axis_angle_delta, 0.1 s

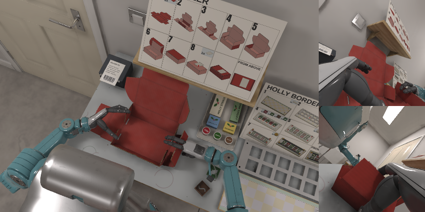R 397 -112 930, -2 71 -71, -2 71 71, 96, tips 16 -12 123, 21 104 125, 4 106 125. L 381 131 961, 6 -99 -12, -97 -3 -24, 96, tips 15 12 123, 21 -106 124, 4 -106 125. Base. Camera 24 -215 2281, 35 17 -92, 44 -90 0

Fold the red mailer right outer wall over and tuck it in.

right position: 0.0 0.0 0.0; thumb: 0.0 0.0 0.1; index: 0.0 0.2 -0.1; middle: 0.0 -0.1 0.0
left position: 0.3 0.0 -0.6; rotation: -0.23 -0.84 -0.49 0.6; thumb: 0.0 0.0 0.0; index: 0.0 0.1 0.0; middle: 0.0 0.0 0.0
base: 0.0 0.0 0.0
